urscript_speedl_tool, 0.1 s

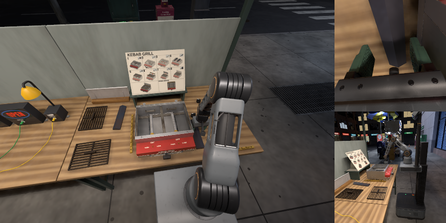R 213 724 461, 1 100 0, -99 1 -11, 65. Base. Head -8 50. Camera 802, 0 77 64, 100 0 0

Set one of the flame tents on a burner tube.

speedl(in_tool([0.001, 0.001, 0.028, 0.00, 0.00, 0.00]), a=5)
rq_move(78)
set_base([0.000, 0.000, 0.00])
set_head([0.00, 0.00])
